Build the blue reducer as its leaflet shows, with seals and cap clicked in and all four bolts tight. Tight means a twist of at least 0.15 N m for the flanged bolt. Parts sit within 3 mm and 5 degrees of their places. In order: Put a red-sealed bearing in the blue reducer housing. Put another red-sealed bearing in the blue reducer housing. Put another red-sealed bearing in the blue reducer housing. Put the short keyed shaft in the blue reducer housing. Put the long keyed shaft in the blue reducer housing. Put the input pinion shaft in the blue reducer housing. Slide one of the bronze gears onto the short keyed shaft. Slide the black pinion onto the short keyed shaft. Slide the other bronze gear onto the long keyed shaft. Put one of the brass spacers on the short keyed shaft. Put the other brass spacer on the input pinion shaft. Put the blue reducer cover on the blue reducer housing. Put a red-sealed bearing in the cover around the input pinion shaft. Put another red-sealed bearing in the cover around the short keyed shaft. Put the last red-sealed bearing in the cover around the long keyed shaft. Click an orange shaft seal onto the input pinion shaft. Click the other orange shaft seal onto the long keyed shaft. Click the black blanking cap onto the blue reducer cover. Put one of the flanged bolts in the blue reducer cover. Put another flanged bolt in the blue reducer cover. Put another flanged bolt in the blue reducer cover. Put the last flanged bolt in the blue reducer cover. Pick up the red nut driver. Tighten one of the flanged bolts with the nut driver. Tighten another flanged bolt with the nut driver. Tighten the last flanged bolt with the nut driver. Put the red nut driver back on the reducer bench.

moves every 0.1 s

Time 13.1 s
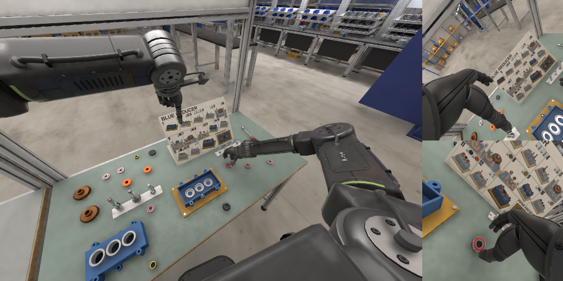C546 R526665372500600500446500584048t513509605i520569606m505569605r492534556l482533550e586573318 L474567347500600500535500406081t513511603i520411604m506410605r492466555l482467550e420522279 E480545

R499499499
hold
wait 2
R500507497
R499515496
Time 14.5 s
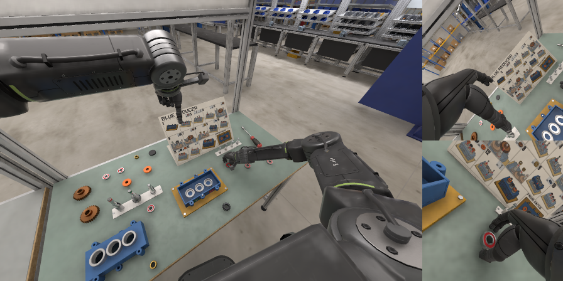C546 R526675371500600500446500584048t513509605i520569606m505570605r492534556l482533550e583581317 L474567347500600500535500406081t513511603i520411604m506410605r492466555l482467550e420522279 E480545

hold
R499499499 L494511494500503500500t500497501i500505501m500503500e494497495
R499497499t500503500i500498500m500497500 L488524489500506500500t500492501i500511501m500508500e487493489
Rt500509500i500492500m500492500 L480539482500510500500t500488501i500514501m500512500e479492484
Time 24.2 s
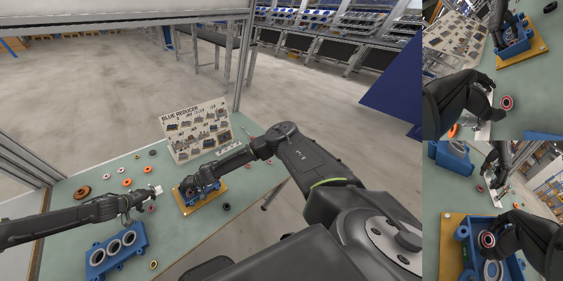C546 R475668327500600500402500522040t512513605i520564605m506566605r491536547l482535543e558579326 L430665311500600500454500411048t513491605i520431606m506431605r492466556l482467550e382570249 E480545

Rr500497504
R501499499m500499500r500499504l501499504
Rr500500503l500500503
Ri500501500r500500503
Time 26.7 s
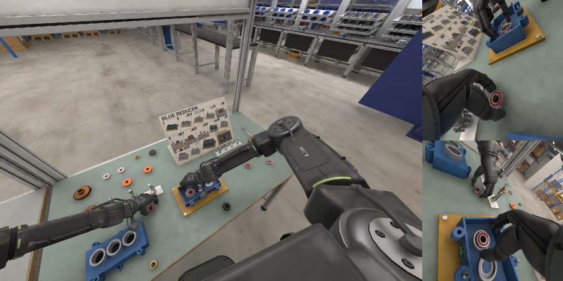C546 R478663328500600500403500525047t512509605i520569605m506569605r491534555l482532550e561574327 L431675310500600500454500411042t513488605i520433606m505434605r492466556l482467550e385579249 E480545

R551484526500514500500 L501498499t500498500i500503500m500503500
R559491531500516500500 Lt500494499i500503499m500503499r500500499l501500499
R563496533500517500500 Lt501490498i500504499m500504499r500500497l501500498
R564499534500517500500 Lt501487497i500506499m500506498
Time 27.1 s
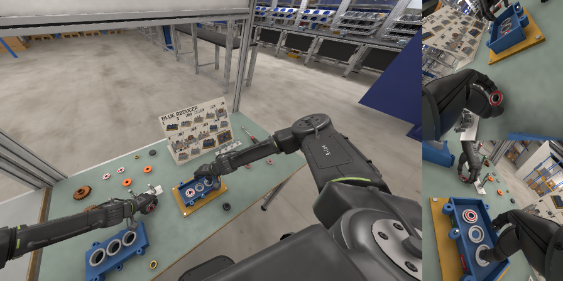C546 R495659338500600500409500541048t512509605i520569605m506569605r491534555l482532550e576571323 L431674310500600500454500411030t513482604i520439605m505439605r492466555l482467549e384579249 E480545

R564500534500518500500 Lm500506498r500500497l500500498
R564501535500518500500 Li499507499m499507498l500500498
R565501535500518499500e532488483 Lr500500498
R565501534500517499500 L500499499r500500498l501500498
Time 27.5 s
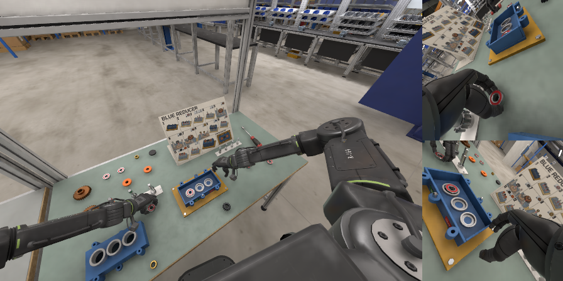C546 R516659349500600500419500558048t512509605i520569605m506569605r491534555l482532550e590568317 L431674310500600500454500411029t513481604i520440605m505440605r492466552l482467547e384579249 E480545

R564500534500517499500 L500496499
R564500534500517500500 L500493499r500500498l500500498
R564500534500518500500 L500486499
R563500534501517500500 L500481499
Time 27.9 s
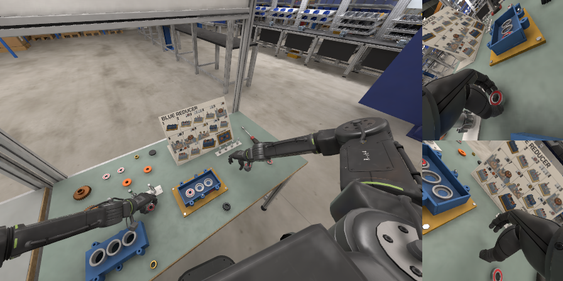C546 R537659361500600499431500573048t512509605i520569605m506569605r491534555l482532550e597565312 L431673310500600501454500411029t513482604i520440605m505441605r492467550l482467545e384578249 E480545

R556503530501516500500 L500479499t500488498i499505499r500499498l500499499
R548507525501514499500 L500480499
R532511517501510499500 L500486498
R518513509500506499500
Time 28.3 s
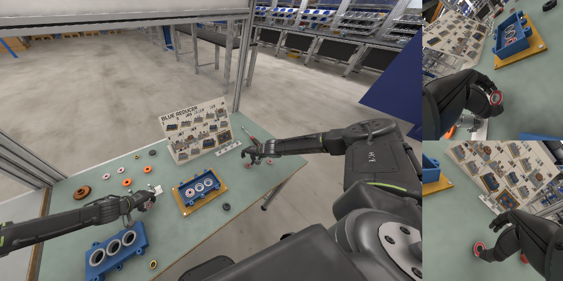C546 R553661370500600500444500583048t512509605i520569605m506569605r491534555l482532550e599565310 L431666310500600501454500411029t512482604i519440605m505441605r492466548l482466544e382573248 E480545

R506511503 Lm501505499r499499499l500499499
R501506500
L500499499
hold
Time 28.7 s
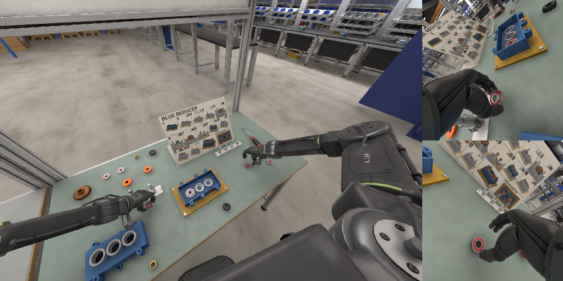C546 R555664371500600500446500584048t512509605i520569605m506569605r491534555l482532550e599567311 L431666310500600500454500411029t512481604i519440605m506440605r491465547l482465543e382572248 E480545

hold
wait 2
R499499498
R498499498
hold
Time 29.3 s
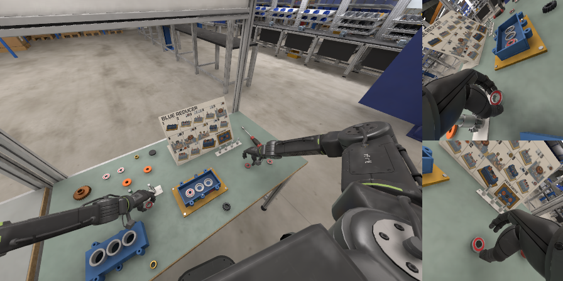C546 R555664371500600500446500584048t512509605i520569605m506569605r491534555l482532550e599567311 L431666310500600500454500411029t512481604i519440605m506440605r491465547l482465543e382572248 E480545

hold
hold
L509492503e503494509
L520486508e507493517
L537483516e514495528
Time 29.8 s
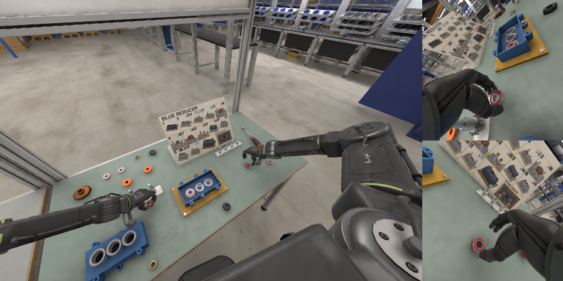C546 R554664371500600500446500584048t512509605i520569605m506569605r491534555l482532550e599567311 L433664311500600501454501411029t512481604i519440605m506440605r491465547l482465543e383571250 E480545

L551485521
L561487525
L565488527
L566488527e539506545
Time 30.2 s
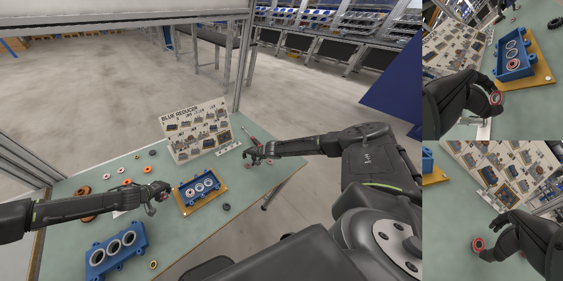C546 R554665371500600500446500584048t512509605i520569605m506569605r491534555l482532550e599567310 L451660319500600500454500411029t512481604i519440605m506440605r491465547l482465543e390573262 E480545

L566488527
L567489527
L565492526i500506499m499507498r500499500
L559498523e549507533
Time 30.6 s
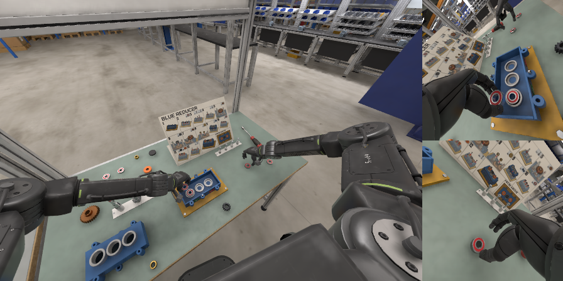C546 R554665371500600500446500584048t512509605i520569605m506569605r491534555l482532550e599567310 L472657329500600500454500411029t512481604i520440605m505440605r491465547l482465543e405574276 E480545

L550505519e546510526
L534510513e534511516
L519512507
L507510502
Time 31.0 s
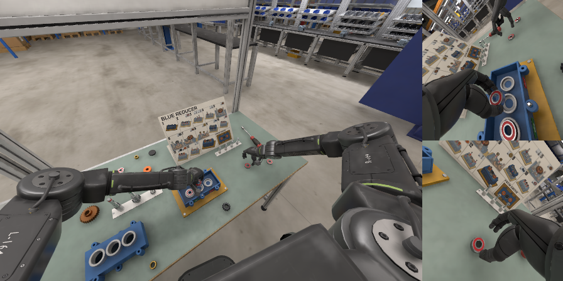C546 R554665371500600500446500584048t512509605i520569605m506569605r491534555l482532550e598567310 L485659334500600500454500411029t512482604i520440605m505440605r491464547l482465543e416577282 E480545

R499499498
hold
L499500499500500500500
hold
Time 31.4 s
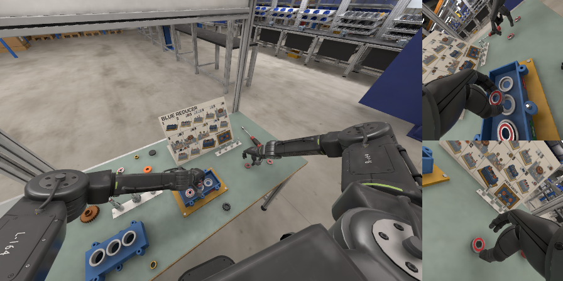C546 R554665371500600500446500584048t512509605i520569605m506569605r491534555l482532550e599567310 L486661334500600500454500411029t512482604i520440605m505440605r491464547l482465543e418579282 E480545

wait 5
L499499498
hold
hold
hold
L498508496
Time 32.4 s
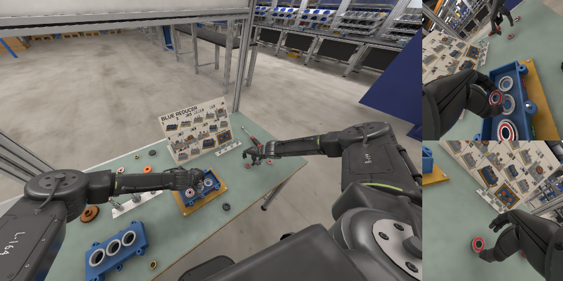C546 R554665371500600500446500584048t512509605i520569605m506569605r491534555l482532550e598567310 L486661334500600500454500411029t512482604i520440605m505440605r491464547l482465543e418579282 E480545

L497516494
L498519494
L499515496
L499509498
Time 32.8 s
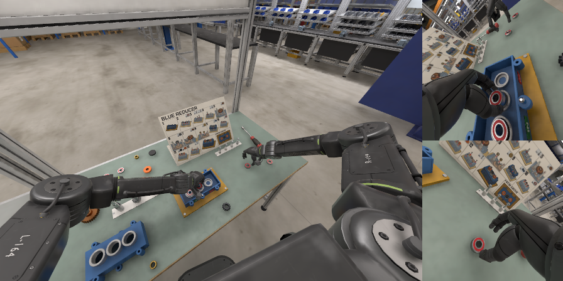C546 R554665371500600500446500584048t512509605i520569605m506569605r491534555l482532550e598567310 L486666333500600500454500411029t512482604i520440605m505440605r491464547l482465543e418583281 E480545

L500505498
hold
hold
L499500499
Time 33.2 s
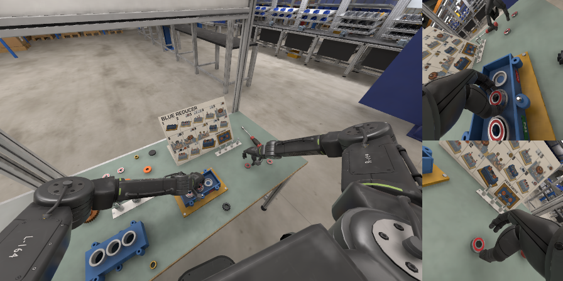C546 R554665371500600500446500584048t512509605i520569605m506569605r491534555l482532550e598567310 L486668333500600500454500411029t512482604i520440605m505440605r491464547l482465543e418584281 E480545

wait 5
L499500499
L499501499
L500502499
hold
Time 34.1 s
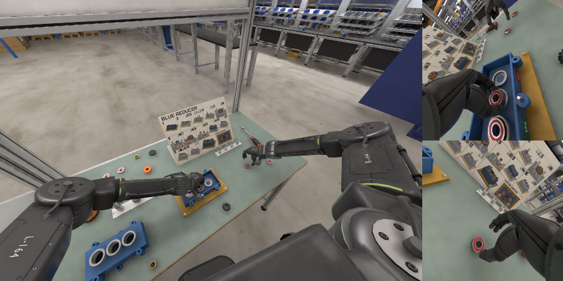C546 R554665371500600500446500584048t512509605i520569605m506569605r491534555l482532550e598567310 L485668333500600500454500411029t512482604i520440605m505440605r491464547l482465543e419584281 E480545

L500501499
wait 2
Lt501491498i499504499m501505498
Lt500497500i500501500m500502500
Lt500501500i500499500m500499500
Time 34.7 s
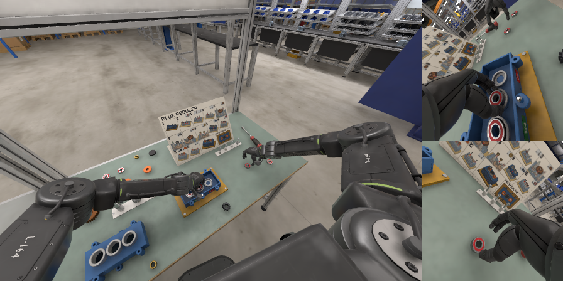C546 R554665371500600500446500584048t512509605i520569605m506569605r491534555l482532550e598567310 L486668334500600500454500411029t512482605i520440605m505441605r491464547l482465543e419585281 E480545

Lt500501500i500498500m499498500
L499500498t500501500i500498500m500498500
Lt500502500i500497500m500497500
L499499499t500504500i500496500m500494501r500501501l500500501
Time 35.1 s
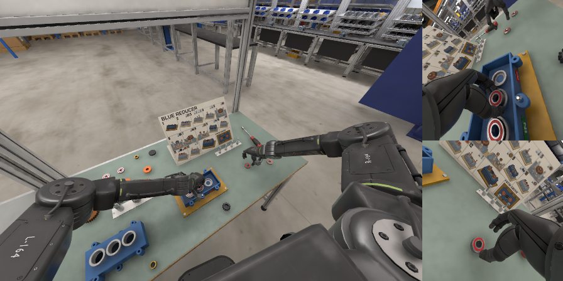C546 R554665371500600500446500584048t512509605i520569605m506569605r491534555l482532550e598567310 L486668333500600500454500411034t512484605i520438605m505439605r491464547l482465543e419585281 E480545

Lt500503500m500494501r500501504
Lm500494501r500501503l500502504
Lm501498500r500501505l501503504
Lm500501500r500501504l501501504
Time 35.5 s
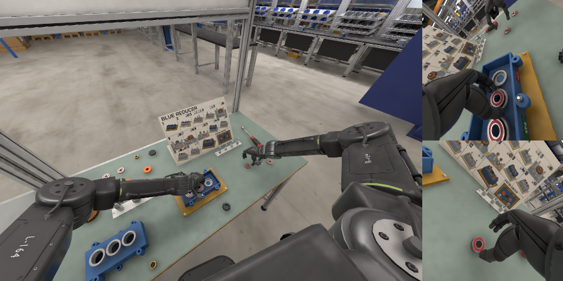C546 R554665371500600500446500584048t512509605i520569605m506569605r491534555l482532550e598567310 L485668333500600500454500411041t512487605i520435605m505432606r492466551l482467546e419585281 E480545

Lr500501504l501500503
Lr500500502
hold
Lr500500501l500500501
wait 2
R499508497
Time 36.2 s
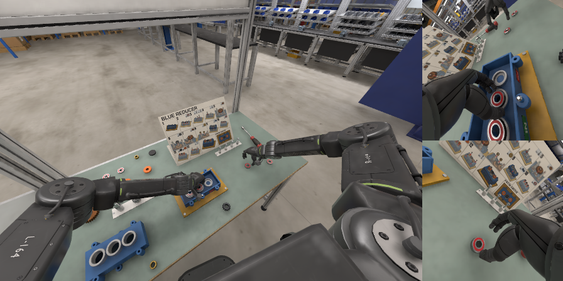C546 R554665371500600500446500584048t512509605i520569605m506569605r491534555l482532550e598567310 L485668333500600500454500411040t512487605i520434605m505434606r492466556l482467550e419585281 E480545

R499516496
R499523496
R500524497
R500521498
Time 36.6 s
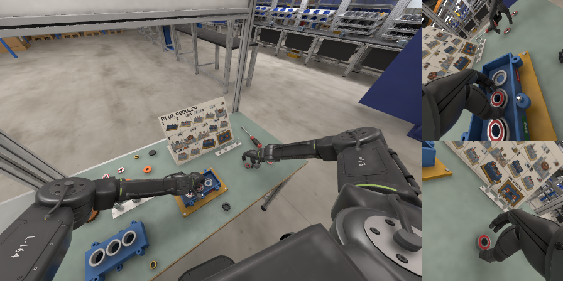C546 R554671370500600500446500584048t512509605i520569605m506569605r491534555l482532550e597572310 L485668334500600500454500411040t512487605i520434605m505434606r492466556l482467550e419585281 E480545

R499516498
hold
R499503499
hold
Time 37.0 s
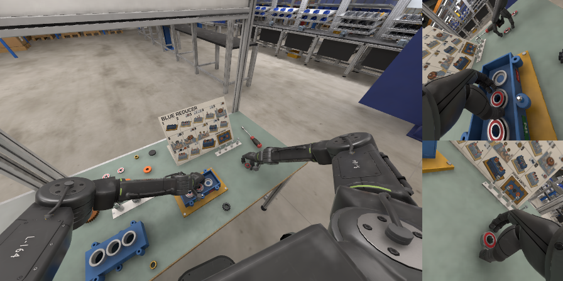C546 R554675370500600500446500584048t512509605i520569605m506569605r491534555l482532550e596576310 L486668333500600500454500411040t512487605i520434605m505434606r492466556l482467550e419585281 E480545

hold
Ri499500500
hold
Rm499501501
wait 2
Re502508496
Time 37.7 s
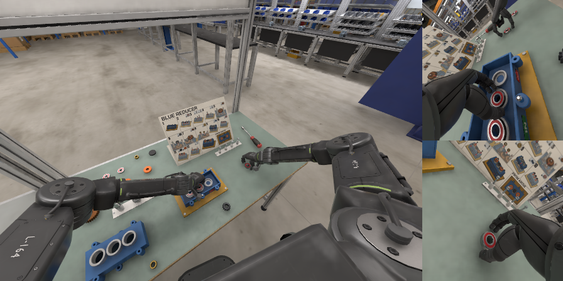C546 R554675371500600500446500584048t512509605i519569605m505569605r491534555l482532550e596576310 L486668334500600500454500411040t512487605i520434605m505434606r492466556l482467550e419585281 E480545

hold
R500501498e506515489
Rm500502501e506517487
Re507519484
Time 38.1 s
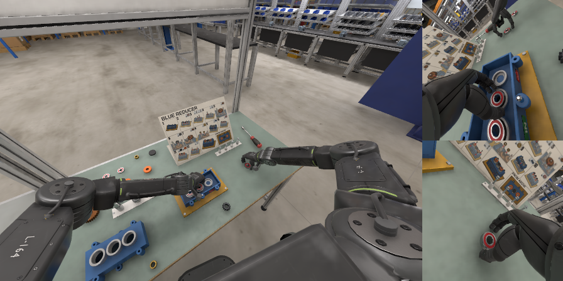C546 R554675371500600500446500584048t512509605i519569605m505569605r491534555l482532550e598579307 L486668334500600500454500411040t512487605i520434605m505434606r492466556l482467550e419585281 E480545

R500501497500500500500m501502501e506519484
Re505521484
R499501498e503522483
Re502524482
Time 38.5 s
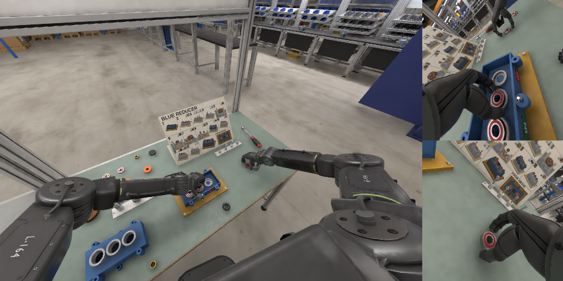C546 R554675371500600501446500584048t512509605i519569605m505569605r491534555l482532550e600585302 L485668334500600500454500411040t512487605i520434605m505434606r492466556l482467550e419585281 E480545

Re500526481
Rm500502500e499523483
R500501497500500500500
Rm500502500
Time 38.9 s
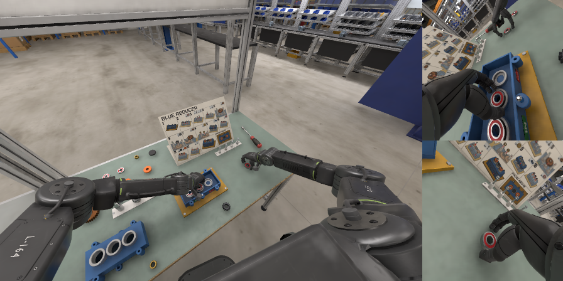C546 R554675371500600500446500584048t512509605i519569605m505570605r491534555l482532550e600592297 L485668334500600500454500411040t512487605i520434605m505434606r492466556l482467550e419584281 E480545

hold
hold
hold
R499499499m501501501 L499489498t501494500i500505500m500506500
R499498499t501502500i500497500m500498500 L498478496
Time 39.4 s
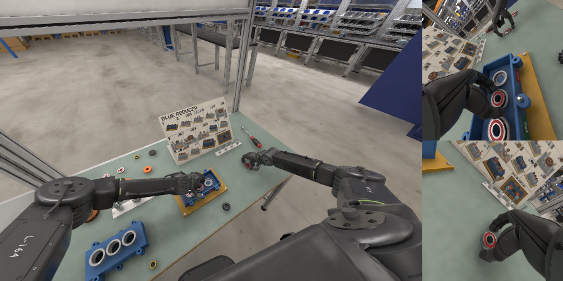C546 R554675370500600500446500584048t512509605i519569605m505570605r491534555l482532550e600593296 L485667334500600500454500411035t512485605i520437605m505437606r492466556l482467550e419584281 E480545

Rt500508500i500492500m500492500 L492467488i500505500m500505500e481477499
R499498498t500512500i501488500m500488500 L486463478t500496499i500502500m500502499e472474494
Rt500511500i500490500m500489500 L479463469t500492498i500504499m500504498r500500498l500500498e465474488
Rt500504499i500498499m500499499l500500499 L475466463t500499500i500501500m500502500r500500499l501500500e463478483
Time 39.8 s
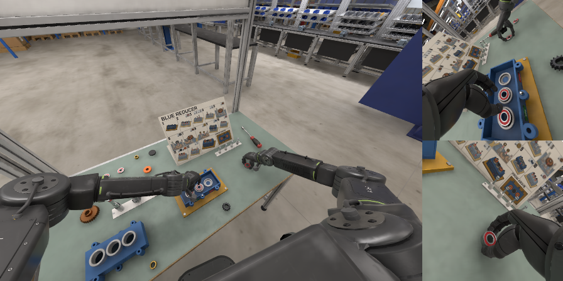C546 R554675370500600500446500584030t512517605i520560606m505560606r491534555l482532550e600593296 L481655327500600501454500411023t513477604i520442605m505442604r492466555l482467549e410577279 E480545

Rt501508498i499498499m500498498r500500498l501500498 L476472464t500496500i500502500m500503500l500500499e465481481
Rt501512497i499496499m500497498 L479478468t500503501i500499501m501498501r500500501l500500501e471485482
Rm500496499r500500498l501500498 L484485475i500499500e479489486
Ri499493499m500494499r500500498l501500498 L488490482m500498500e486492490
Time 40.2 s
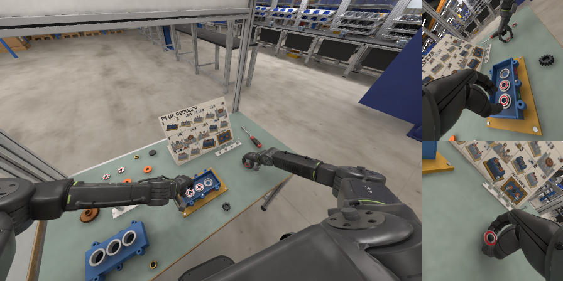C546 R554675370500600500446500584030t513519604i520561605m505562605r492534553l483533548e601593296 L475648318500600501454501411026t513479605i520441605m506441605r492466555l482467550e400572273 E480545

Rr500500498l501500498 L493494489
R500498499r500500498l500500498
R500496499i500494499r500500498l500500498
R500492499
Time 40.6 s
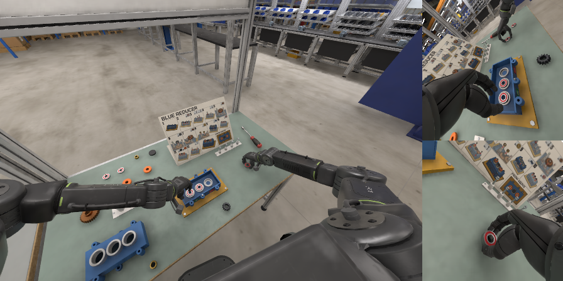C546 R554674370500600500446500584029t513519604i520560605m505561605r492534551l482533545e601593296 L473647316500600500454500411026t513480605i520441605m505441605r492466555l482467550e398571272 E480545

R499485499r500500498l500501498
R499480498
R499477498
R499479498r500501498l500501499
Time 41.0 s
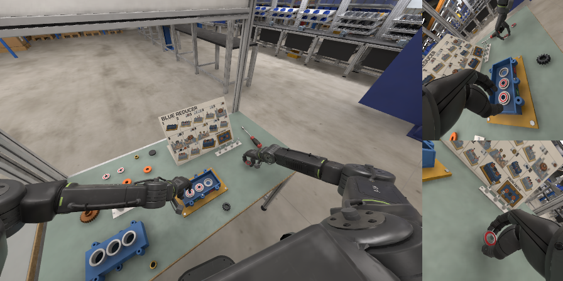C546 R554668370500600501446500584029t513519604i520560605m505561605r492534549l482534544e603590296 L473647316500600500454500411026t513480605i520441605m505441605r492466555l482467550e398571272 E480545

R499485498
hold
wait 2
Rr500501499l500501500
hold
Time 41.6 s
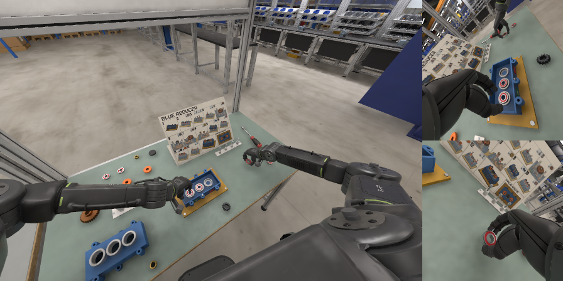C546 R554666370500600500446500584029t513519604i520560605m505561605r492535547l482535543e604588295 L473647316500600500454500411026t513480605i520441605m505441605r492466555l482467550e398571272 E480545

R493498496500498500500
R481496490500493500500
R466494482500487500500
R451492474500481500500
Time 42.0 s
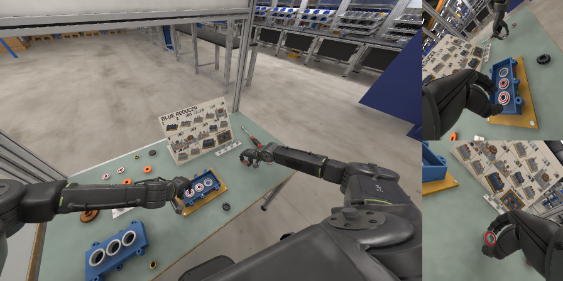C546 R548665367500600500439500579029t513519604i520560605m505561605r492535547l482535543e603588296 L473647316500600500454500411026t513480605i520441605m505441605r492466555l482467550e398571272 E480545

R441490469500478500500
R436489466500476500500
R434489465500475500500
R434489465500475500500
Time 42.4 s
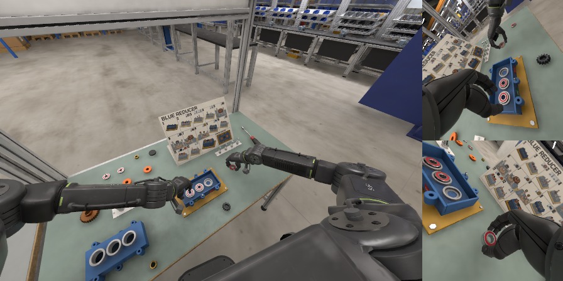C546 R527662357500600501420500560029t513519604i520560605m505561605r492535547l482535543e600591298 L473647316500600500454500411026t513480605i520441605m505441605r492466555l482467550e398571272 E480545

R434489465499474500500
R434489465499474501500
R437491467499476501500
R443493470500479501500
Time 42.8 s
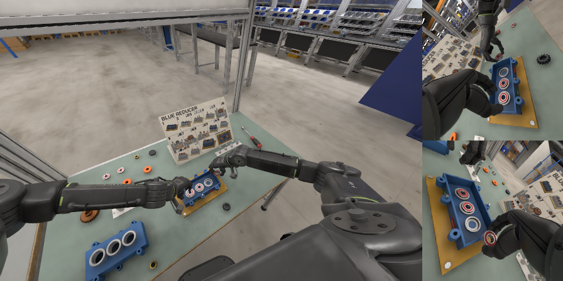C546 R506659346500600500407500536029t513519604i520560605m505561605r492535547l482535543e592596302 L474647316500600500454500411026t513480605i520441605m505441605r492466555l482467550e398571272 E480545

R455498476500483500500
R471504483500487500500
R484507491
R493506495
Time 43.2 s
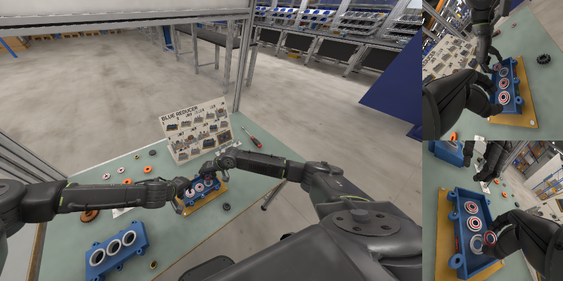C546 R497660341500600500403500522029t513519604i520560605m505561605r492535547l482535543e585599305 L474647316500600500454500411026t513480605i520441605m505441605r492466555l482467550e399571272 E480545

hold
hold
hold
hold
R502508497
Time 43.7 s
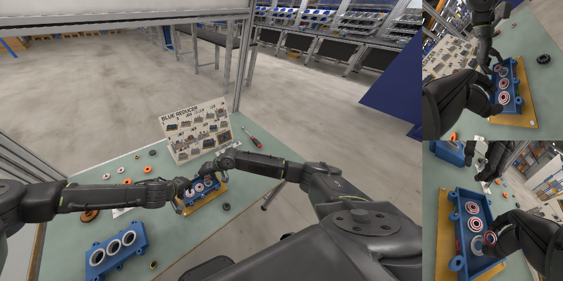C546 R496661341500600500402500522029t513519604i520560605m505561605r492535547l482535543e584600305 L474647316500600500454500411026t513480605i520441605m505441605r492466555l482467550e398571272 E480545

R504516496
R504519496
R502515498
R500509499
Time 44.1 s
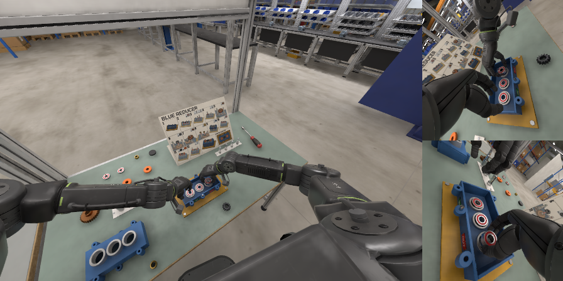C546 R497666340500600500402500522029t513519604i520560605m505561605r492535547l482535543e584602304 L474647316500600500454500411026t513480605i520441605m505441605r492466555l482467550e398571272 E480545

R500505499
hold
R500501498
hold
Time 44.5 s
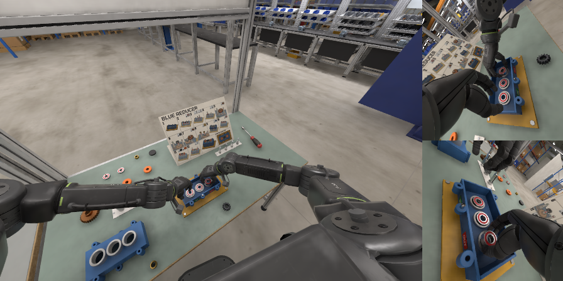C546 R497668340500600500402500522029t513519604i520560605m505561605r492535547l482535543e583602304 L474647316500600500454500411026t513480605i520441605m505441605r492466555l482467550e398571272 E480545

hold
hold
R500499499
R501499499
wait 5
R500499500
hold
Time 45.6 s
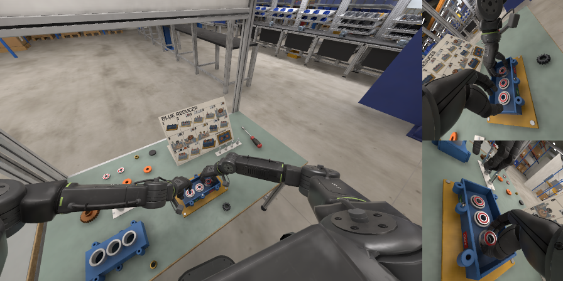C546 R498668340500600500402500522029t513519604i520560605m505561605r492535547l482535543e583602303 L474647316500600500454500411026t513480605i520441605m505441605r492466555l482467550e398571272 E480545

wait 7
R500500500
R500501500
R499502499
hold
